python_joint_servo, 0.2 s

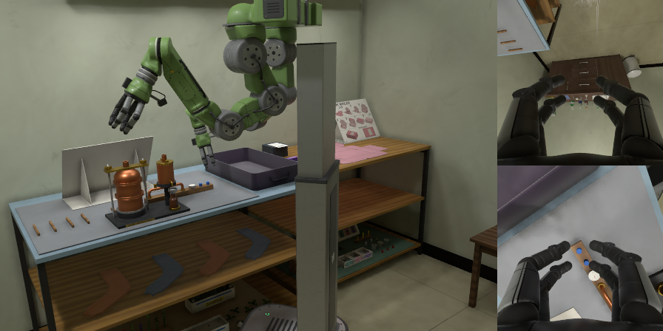R joints 8 -2 41 60 118 142 -1, 464 -281 918, -19 -8 -98, -43 90 1, 28, tips 18 -22 146, 18 22 146, -18 22 147, -18 -22 146. L joints 45 -28 83 93 119 149 29, 372 492 1241, 40 41 -82, -71 71 0, 45, tips 18 31 146, 18 -31 147, -18 -31 147, -18 31 146. Torso joints 836. Base. Camera -436 1560 1454, 34 -90 -26, -94 -35 -4
right.servo_j([0.146, -0.033, 0.722, 1.053, 2.059, 2.479, -0.017])
right.gripper.move(0.028)
right.move_thumb(0.018, -0.022, 0.146)
right.move_index(0.018, 0.022, 0.146)
right.move_middle(-0.018, 0.022, 0.147)
right.move_ring(-0.018, -0.022, 0.146)
left.servo_j([0.794, -0.495, 1.454, 1.626, 2.079, 2.603, 0.498])
left.gripper.move(0.045)
left.move_thumb(0.018, 0.031, 0.146)
left.move_index(0.018, -0.031, 0.147)
left.move_middle(-0.018, -0.031, 0.147)
left.move_ring(-0.018, 0.031, 0.146)
torso.move(0.836)
base.move(0.000, 0.000, 0.000)

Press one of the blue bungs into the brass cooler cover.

right.servo_j([0.151, 0.023, 0.575, 1.058, 2.167, 2.323, 0.100])
right.gripper.move(0.029)
right.move_middle(-0.018, 0.022, 0.146)
left.servo_j([0.793, -0.494, 1.453, 1.626, 2.079, 2.602, 0.499])
left.gripper.move(0.046)
left.move_thumb(0.018, 0.032, 0.147)
left.move_ring(-0.018, 0.031, 0.147)
